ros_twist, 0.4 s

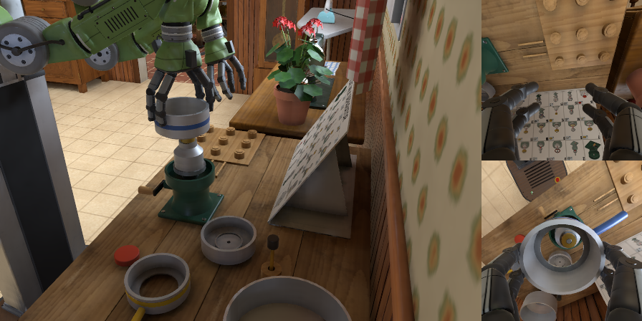R 473 36 262, 0 -1 -100, 37 93 -1, 109, tips 19 -62 148, 18 62 148, -18 62 148, -18 -60 148. L 438 342 206, 34 0 -94, 0 100 0, 69, tips 19 43 146, 18 -43 146, -18 -43 146, -18 42 146. Base. Camera 924 -623 574, -37 79 -48, 90 43 1

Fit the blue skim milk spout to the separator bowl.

right_twist: {linear: {x: 0.001, y: 0.031, z: -0.027}, angular: {x: 0.00, y: 0.00, z: 0.00}}
right_gripper: {position: 0.094}
right_thumb: {thumb_x: 0.000, thumb_y: 0.000, thumb_z: 0.000}
right_index: {index_x: 0.000, index_y: 0.000, index_z: 0.000}
right_middle: {middle_x: 0.000, middle_y: 0.000, middle_z: 0.000}
right_ring: {ring_x: 0.000, ring_y: 0.000, ring_z: 0.000}
left_twist: {linear: {x: 0.000, y: 0.000, z: 0.000}, angular: {x: 0.00, y: 0.00, z: 0.00}}
left_gripper: {position: 0.070}
left_thumb: {thumb_x: 0.000, thumb_y: 0.000, thumb_z: 0.000}
left_index: {index_x: 0.000, index_y: 0.000, index_z: 0.000}
left_middle: {middle_x: 0.000, middle_y: 0.000, middle_z: 0.000}
left_ring: {ring_x: 0.000, ring_y: 0.000, ring_z: 0.000}
cmd_vel: {linear: {x: 0.000, y: 0.000}, angular: {z: 0.000}}
